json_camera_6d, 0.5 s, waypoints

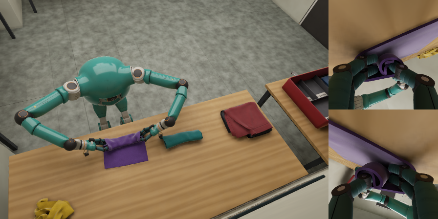R -371 235 1366, 75 13 65, -54 -45 71, 19, tips 0 -18 145, 12 17 147, -12 17 146. L -160 190 1417, -84 47 28, 4 56 -83, 18, tips 0 18 145, 12 -18 147, -12 -17 146. Base. Camera 2130, 8 -55 -83
{"right": {"position": [-0.371, 0.235, 1.366], "rotation": [-0.389, 0.883, 0.262, -0.542, -0.449, 0.710], "gripper": 0.019, "thumb": [0.000, -0.018, 0.145], "index": [0.012, 0.017, 0.147], "middle": [-0.012, 0.017, 0.146]}, "left": {"position": [-0.160, 0.190, 1.417], "rotation": [0.547, 0.683, 0.483, 0.040, 0.555, -0.831], "gripper": 0.018, "thumb": [0.000, 0.018, 0.145], "index": [0.012, -0.018, 0.147], "middle": [-0.012, -0.017, 0.146]}, "base": [0.000, 0.000, 0.000]}

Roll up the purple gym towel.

{"right": {"position": [-0.372, 0.235, 1.366], "rotation": [-0.380, 0.891, 0.247, -0.548, -0.432, 0.716], "gripper": 0.000, "thumb": [0.000, 0.002, 0.136], "index": [0.012, 0.001, 0.141], "middle": [-0.012, 0.003, 0.140]}, "left": {"position": [-0.157, 0.189, 1.418], "rotation": [0.553, 0.689, 0.468, 0.035, 0.542, -0.839], "gripper": 0.000, "thumb": [0.000, 0.000, 0.137], "index": [0.012, -0.003, 0.141], "middle": [-0.012, -0.003, 0.141]}, "base": [0.000, 0.000, 0.000]}
